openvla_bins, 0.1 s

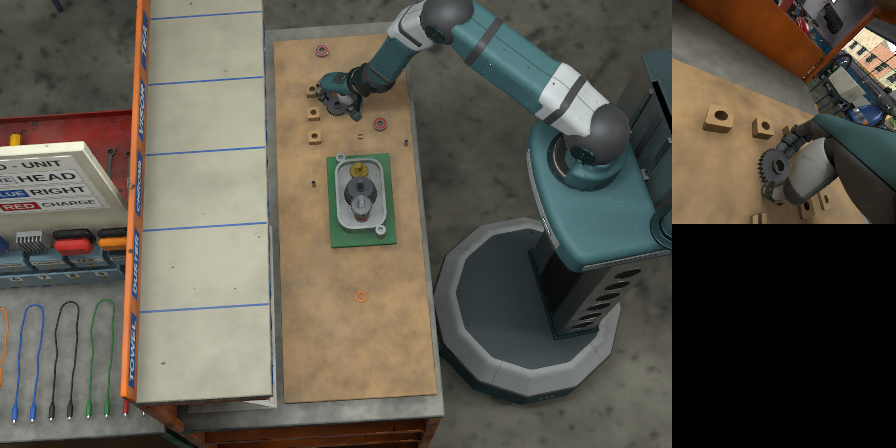R 3 -293 2058, 5 37 93, -83 -51 24, 46, tips 15 15 124, 24 76 125, 7 76 125. Camera 1827, -4 -37 -93

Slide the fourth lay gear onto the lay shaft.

128 127 125 128 128 128 81 128 128 128 128 128 128 128 128 128
